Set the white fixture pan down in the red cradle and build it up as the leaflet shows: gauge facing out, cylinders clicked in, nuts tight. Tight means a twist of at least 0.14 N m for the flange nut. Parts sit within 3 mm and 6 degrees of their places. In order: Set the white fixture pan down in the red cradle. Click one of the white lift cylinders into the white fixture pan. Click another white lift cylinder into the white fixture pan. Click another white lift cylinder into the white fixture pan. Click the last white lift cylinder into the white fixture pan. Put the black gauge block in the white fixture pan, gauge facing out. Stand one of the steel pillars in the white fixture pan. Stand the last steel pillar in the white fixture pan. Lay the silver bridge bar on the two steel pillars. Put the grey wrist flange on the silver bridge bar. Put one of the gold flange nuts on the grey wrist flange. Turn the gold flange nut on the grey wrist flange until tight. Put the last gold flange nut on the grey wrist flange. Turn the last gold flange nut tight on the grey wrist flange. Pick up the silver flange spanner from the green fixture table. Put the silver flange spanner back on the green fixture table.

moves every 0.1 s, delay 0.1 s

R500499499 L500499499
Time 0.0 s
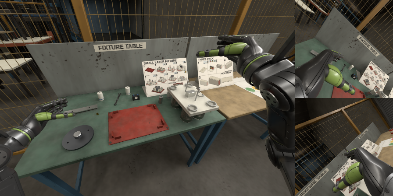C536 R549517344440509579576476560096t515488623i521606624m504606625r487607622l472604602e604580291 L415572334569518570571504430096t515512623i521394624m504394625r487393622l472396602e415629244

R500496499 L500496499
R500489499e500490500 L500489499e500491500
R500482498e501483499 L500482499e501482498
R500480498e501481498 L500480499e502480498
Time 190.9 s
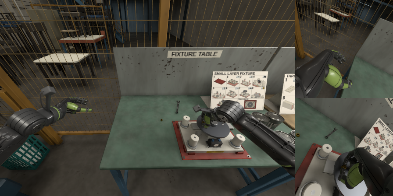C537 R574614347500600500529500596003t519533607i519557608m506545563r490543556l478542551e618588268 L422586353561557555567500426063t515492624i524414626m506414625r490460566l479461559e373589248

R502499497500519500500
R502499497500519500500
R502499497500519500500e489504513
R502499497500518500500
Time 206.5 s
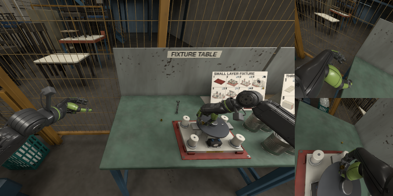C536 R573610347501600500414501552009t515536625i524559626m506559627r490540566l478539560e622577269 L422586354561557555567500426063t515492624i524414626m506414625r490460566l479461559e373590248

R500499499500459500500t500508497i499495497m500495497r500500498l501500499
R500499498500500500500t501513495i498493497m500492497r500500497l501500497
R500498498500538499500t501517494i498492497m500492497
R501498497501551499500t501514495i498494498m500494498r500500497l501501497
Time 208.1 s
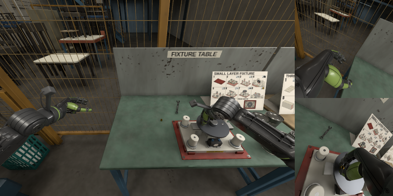C536 R573610347500600500539500592004t515538624i524556625m506557625r490541557l478541551e617583273 L422586354561557555567500426063t515492624i524414626m506414625r490460566l479461559e373590248

R500498500501523500500t501509497i499496498m500496498
R500498501501539500500t500501500i500499500m501500500
R500498501500508500500t500498500i500502500m501503500
R500498500500468500500t500497500i500504500m500505500e522487477
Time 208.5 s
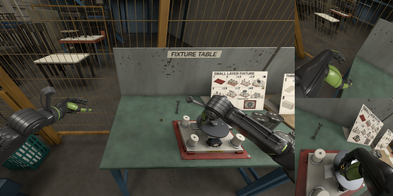C536 R572610347500600500564500577005t515537624i524556625m506556625r490542556l478542551e611586280 L422586354561557555567500426063t515492624i524414626m506414625r490460566l479461559e373590248

R501499497500448500500t501494500i500508500m500507500r500499502l500499501
R502499496500445500500t500494499m500506500r500497503l501497503
R501499498500449500500t500495500m500503500r500499506l500499504
R501499499500452500500t500501500i499500500m500499500r500500508l501499508e513484482
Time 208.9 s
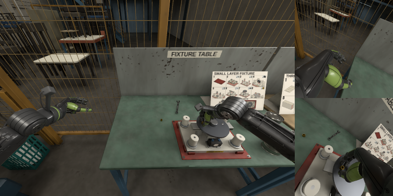C536 R572610347501600499506501600018t515531624i524563625m506564625r490540558l478540552e621579268 L422586354561557555567500426063t515492624i524414626m506414625r490460566l479461559e373589248

R501499500500454501500t500505500i499496500m500495500
R501499499500454501500
R501499499500453501500t500504500i500496500m500495500
R501499499500451501500t500503500i500496500m500495500
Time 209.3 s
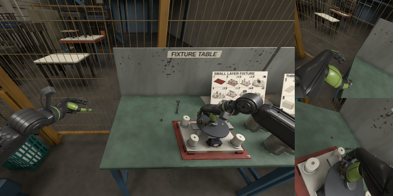C536 R573610347501600499440501580013t515533624i523561625m506561625r490540566l479539560e624575264 L422586354561557555567500426063t515492624i524414626m506414625r490460566l479461559e373590248

R501499499500449500500t500503500i500496500m500501500
R501499499500446500500t500503500i500501500m500501499
R501499499500455500500t500504500
R500499499500496500500t500504500
